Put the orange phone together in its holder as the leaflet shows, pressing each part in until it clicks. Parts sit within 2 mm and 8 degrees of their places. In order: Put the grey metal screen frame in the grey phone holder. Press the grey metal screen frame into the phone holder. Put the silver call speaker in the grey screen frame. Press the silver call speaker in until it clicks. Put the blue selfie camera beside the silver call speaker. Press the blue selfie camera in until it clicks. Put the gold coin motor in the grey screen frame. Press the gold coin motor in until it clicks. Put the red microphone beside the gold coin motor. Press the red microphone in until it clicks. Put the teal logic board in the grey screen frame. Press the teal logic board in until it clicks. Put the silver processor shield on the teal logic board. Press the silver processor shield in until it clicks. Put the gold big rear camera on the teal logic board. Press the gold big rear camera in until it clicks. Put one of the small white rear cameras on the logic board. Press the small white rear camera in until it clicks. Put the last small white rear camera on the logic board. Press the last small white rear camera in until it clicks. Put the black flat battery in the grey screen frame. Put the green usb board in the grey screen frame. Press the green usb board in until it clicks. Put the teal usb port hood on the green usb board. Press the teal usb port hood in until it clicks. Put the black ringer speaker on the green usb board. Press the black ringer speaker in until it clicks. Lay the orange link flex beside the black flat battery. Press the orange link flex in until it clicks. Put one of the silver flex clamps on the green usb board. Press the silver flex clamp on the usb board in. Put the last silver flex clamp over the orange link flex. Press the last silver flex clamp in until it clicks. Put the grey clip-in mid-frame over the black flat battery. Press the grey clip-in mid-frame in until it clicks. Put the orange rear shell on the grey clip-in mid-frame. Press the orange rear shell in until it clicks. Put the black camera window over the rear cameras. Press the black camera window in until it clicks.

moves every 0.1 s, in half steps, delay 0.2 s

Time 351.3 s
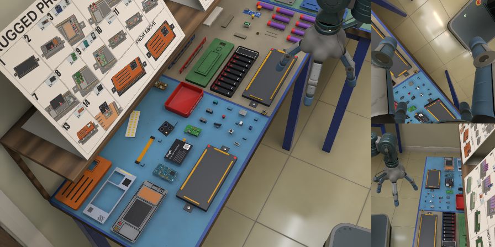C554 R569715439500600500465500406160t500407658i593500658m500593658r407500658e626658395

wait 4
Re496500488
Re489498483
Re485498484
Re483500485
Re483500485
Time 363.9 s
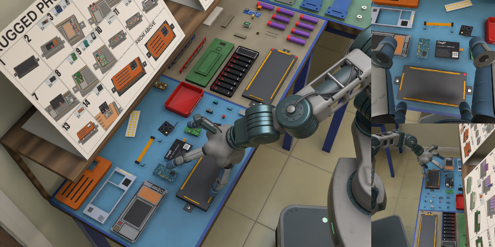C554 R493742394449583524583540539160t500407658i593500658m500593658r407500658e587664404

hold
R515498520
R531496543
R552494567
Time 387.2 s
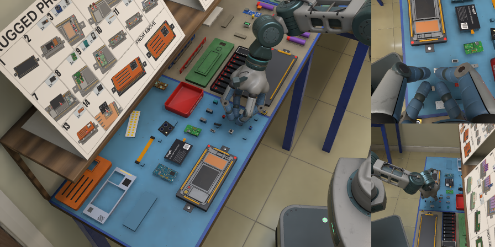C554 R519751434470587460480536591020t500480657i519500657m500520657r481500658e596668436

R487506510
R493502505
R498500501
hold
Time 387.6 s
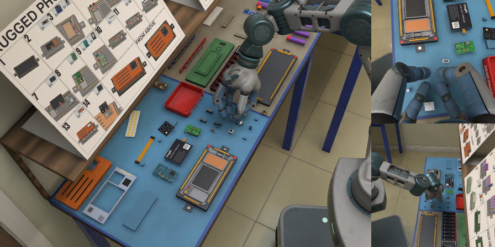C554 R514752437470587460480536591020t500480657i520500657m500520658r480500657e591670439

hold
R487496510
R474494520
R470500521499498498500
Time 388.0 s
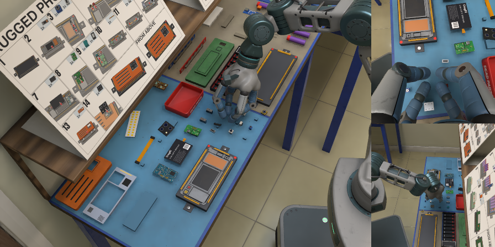C554 R514752438470587460480535591021t500480657i520500657m500520658r480500657e591670439

R475506517
R485504511
hold
hold
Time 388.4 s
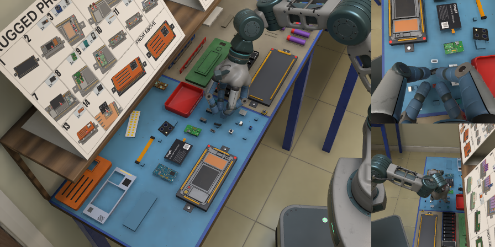C554 R508752442471587459479536591021t500480657i520500657m500520658r480500657e585673443

hold
R479512472e493506488
R461524445503502501500e479508476
R460530447
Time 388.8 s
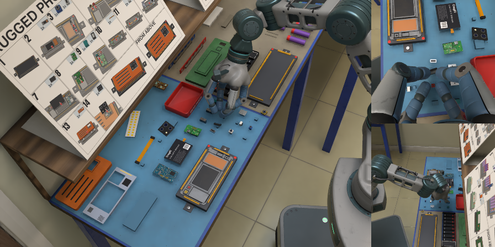C554 R507753442471587459480536591021t500480657i520500657m500520658r480500657e584673443

R475528467
R489522485
R497514493
R499508498
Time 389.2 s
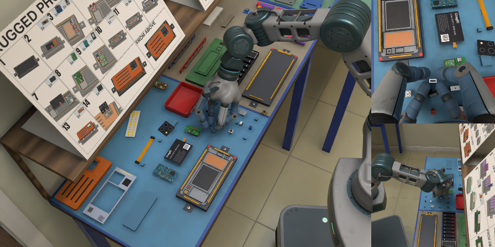C554 R500759432470587460480535592021t500480657i520500657m500520658r480500657e580675439

R501506502
hold
R500500500
hold
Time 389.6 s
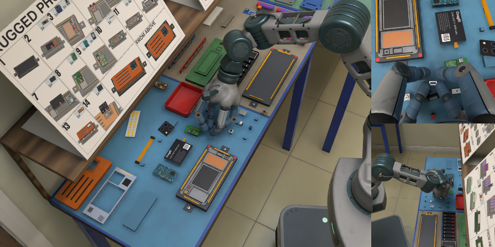C554 R500761432470587461480535592021t500480657i520500657m500520658r480500657e579675439

hold
R500500500498500501500t500504500i495500500m500495500r505500500
hold
Rt500504500i495500500m500495500r505500500
Rt500504500i495500500m500495500r505500500
Rt500504500i495500500m500499499r500500499
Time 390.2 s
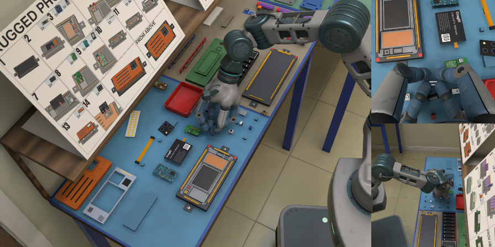C554 R500761432470586460480535591015t500483657i517500657m500517658r483500658e579675439

Rt500504500i495500500r500500499
Rt500505500i495500500
Rt500505500i495500500
Rt500506500i495500500
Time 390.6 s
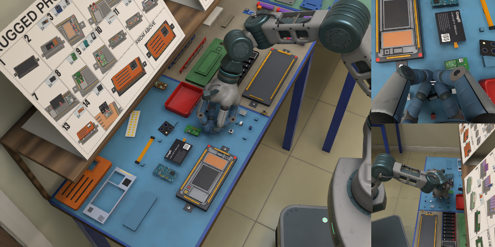C554 R500760432470587460480535591010t500487657i512500658m500516658r483500658e579675439

Rt500503498i495500497m500497498r503500498
Rt500505496i491500494m500492496r508500496
Rt500506495i489500493m500490495r510500495
hold
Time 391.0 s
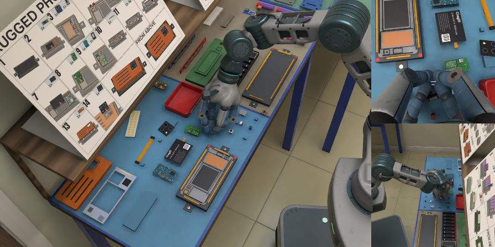C554 R500761432470586460480535591008t500489659i510500659m500516657r483500658e579675439

R500496500t500506497
R501490502
R506480508
R515470520
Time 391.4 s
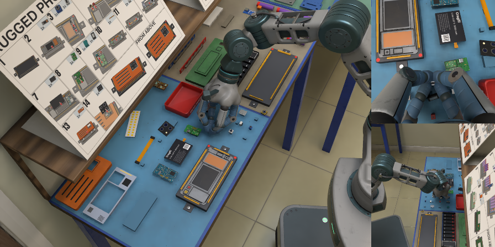C554 R500760432470587460480535591007t500490657i509500658m500516657r483500657e579675439

R531466543
R543470560
R531484543
R513496514
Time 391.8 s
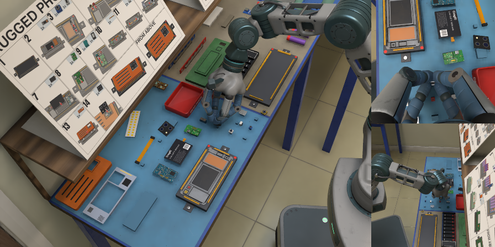C554 R505754438470587460480535592007t500490657i509500658m500516657r483500657e583673441

hold
hold
hold
R496492476502498499500
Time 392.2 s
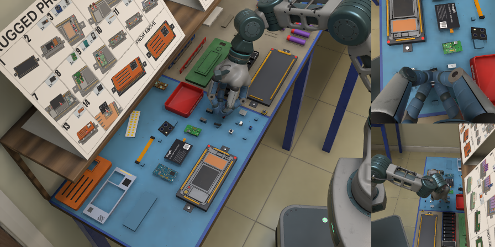C554 R508752442470586460480535591007t500490657i509500658m500516657r483500657e585673443

R494486450502496499500
R492486421500492500500e501490467
R492490404500490500500
R490498395500490500500
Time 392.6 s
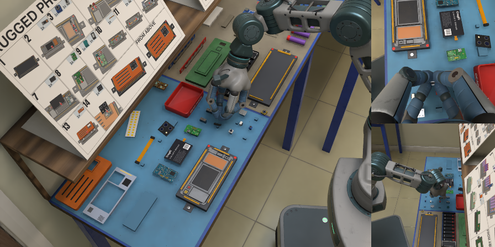C554 R507751435471587460478535591007t500490657i509500658m500516657r483500657e585671440

R489508398500490500500m500490496
R493518423
R497520451500496500500
R499512477
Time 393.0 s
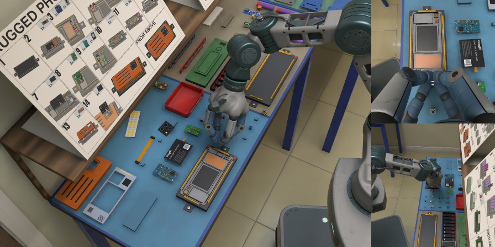C554 R505751413474587458472535589007t500490657i509500658m500516657r483500657e585669431

hold
hold
hold
R500500500
R500502500
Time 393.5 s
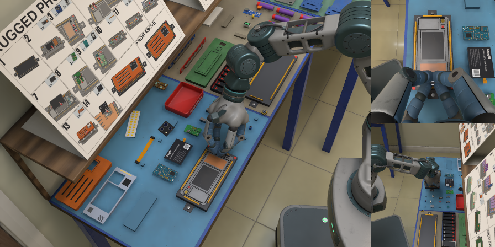C554 R505754409475587458471535589007t500490657i509500658m500516658r483500657e584669429

R499508498
R499510498498498501500
R500510500
R501508502500500500500
R500506500
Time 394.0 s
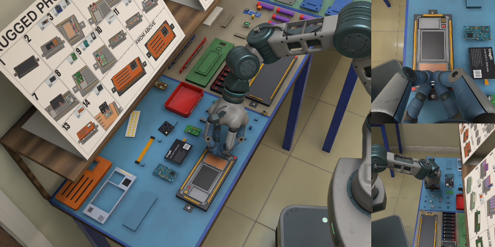C554 R505755408475587457470535589007t500490657i509500658m500516658r483500657e583669429

hold
R500504500
hold
R501504502
